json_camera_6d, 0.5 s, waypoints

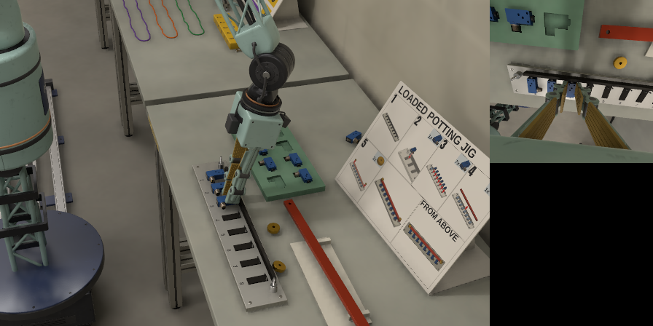R -30 66 1665, -26 81 53, 26 59 -76, 20. Base. Camera 1957, 2 -80 -60
{"arm": {"position": [-0.030, 0.066, 1.665], "rotation": [0.929, 0.061, 0.364, 0.261, 0.589, -0.765], "gripper": 0.020}, "base": [0.000, 0.000, 0.000]}

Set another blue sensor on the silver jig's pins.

{"arm": {"position": [-0.030, 0.069, 1.666], "rotation": [0.929, 0.061, 0.364, 0.261, 0.589, -0.765], "gripper": 0.035}, "base": [0.000, 0.000, 0.000]}
